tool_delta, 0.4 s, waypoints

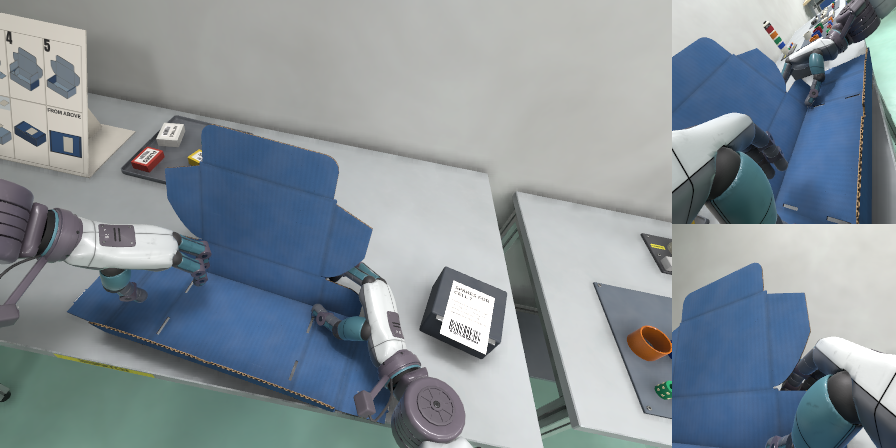R 54 555 331, -67 53 52, 26 -50 83, 44, tips 21 26 153, 30 91 155, 6 90 155. L -207 525 311, 7 98 16, -91 13 -40, 70, tips 22 -14 153, 30 -104 155, 6 -104 154. Base. Camera 599, 9 74 67, 99 -13 0

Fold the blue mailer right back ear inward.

R500500500500500500501t500500500i500500500m500500500 L555451526488511505496t500498500i500502500m500502500 B500500499
